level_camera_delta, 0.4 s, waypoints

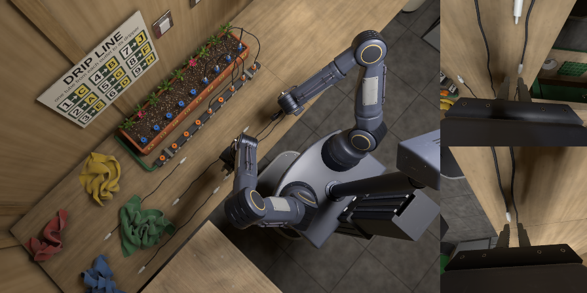R 328 1251 465, 30 89 34, -70 -4 71, 17. L 28 1244 157, -31 89 -32, 74 2 -68, 17. Base. Camera 1307, 0 98 21, 100 0 0

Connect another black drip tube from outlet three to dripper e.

R507505495502496493500 L508511486494502504500 B500500500
